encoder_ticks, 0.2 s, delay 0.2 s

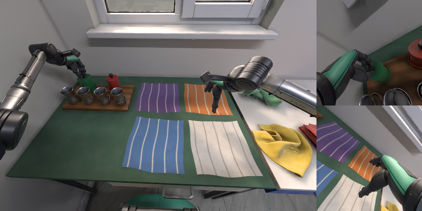R joints 57 60 -54 123 -136 79 -125, 493 -200 943, 0 0 -100, 100 0 0, 96, tips 15 -12 123, 21 106 124, 4 106 125, -13 107 122, -28 104 102. L joints 63 36 -23 47 42 -59 -2, 693 455 911, 5 -1 -100, -99 -14 -5, 10, tips 15 -35 123, 25 -63 125, 6 -56 124, -10 -43 56, -22 -42 51. Torso joints 259. Base. Camera 127 2 1310, 66 3 -75, 4 -100 -1
2691,2733,1439,3443,505,2942,626,96,15,-12,123,21,106,124,4,106,125,-13,107,122,-28,104,102,2765,2457,1785,2577,2523,1371,2024,10,15,-35,123,25,-63,125,6,-56,124,-10,-43,56,-22,-42,51,259,0,0,2048

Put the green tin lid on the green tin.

2692,2733,1439,3443,506,2944,626,96,15,-12,123,21,106,124,4,106,125,-13,107,122,-28,104,102,2770,2459,1784,2583,2521,1353,2027,0,20,-61,112,20,-41,116,6,-50,122,-10,-44,55,-21,-42,50,259,0,0,2048
